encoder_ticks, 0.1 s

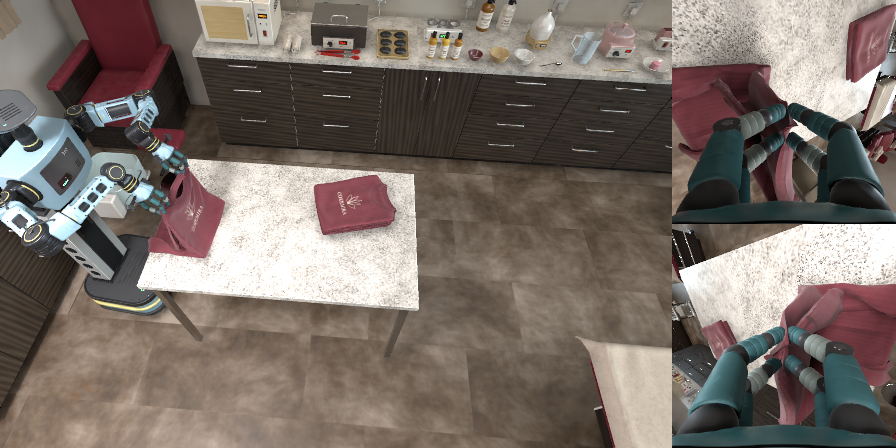R joints 101 34 -84 102 -108 87 67, 559 -91 289, 53 2 -85, -85 -1 -53, 0, tips 18 -5 131, 19 10 132, -19 8 131, -19 -8 132. L joints 91 36 -73 106 -115 95 65, 552 115 286, 53 1 -85, 85 1 53, 0, tips 19 11 129, 19 -6 127, -19 -8 128, -19 9 129. Torso joints 682. Base. Camera 1361 -884 1540, -9 55 -83, 99 17 1
3198,2434,1091,3213,818,3037,2816,0,18,-5,131,19,10,132,-19,8,131,-19,-8,132,3084,2461,1219,3254,740,3128,2793,0,19,11,129,19,-6,127,-19,-8,128,-19,9,129,682,0,0,2048

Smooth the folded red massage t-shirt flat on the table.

3201,2456,1095,3272,825,3054,2850,0,18,19,117,19,-24,110,-19,-25,109,-19,25,109,3086,2477,1220,3308,755,3148,2827,0,18,-6,121,19,16,114,-19,17,113,-19,-17,112,684,15,0,2048
